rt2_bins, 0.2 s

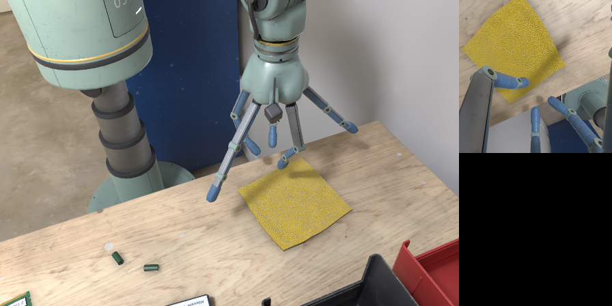R 562 -230 936, 0 0 -100, -81 59 0, 41, tips 0 -26 191, 139 -45 165, 16 22 191, -16 22 191, -136 -44 168. Camera 703 -677 1410, -31 63 -71, 92 40 -5

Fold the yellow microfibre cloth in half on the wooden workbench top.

0 128 128 122 128 128 128 198 128 128 128 128 128 128 128 128 128 128 128 128 128 128 128
